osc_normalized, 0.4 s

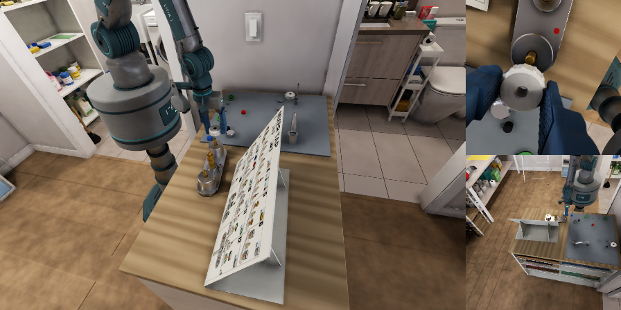R 410 -155 110, 0 0 -100, -100 -5 0, 44. Base. Camera 694 -761 615, -23 68 -70, 97 24 -8

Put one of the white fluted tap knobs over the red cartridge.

[0.006, -0.061, -0.004, 0.000, 0.000, 0.000, 0.16, 0.000, 0.000, 0.000]
